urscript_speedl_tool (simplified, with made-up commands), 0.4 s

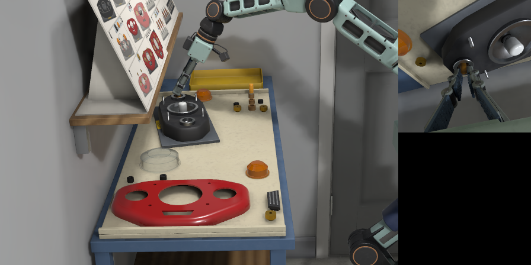R -102 711 2005, -50 86 3, -6 0 -100, 13. Base. Camera 809, -2 40 92, 100 5 0

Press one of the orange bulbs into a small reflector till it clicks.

speedl(in_tool([-0.009, 0.000, -0.016, 0.00, 0.00, 0.00]), a=5)
rq_move(242)
set_base([0.000, 0.000, 0.000])
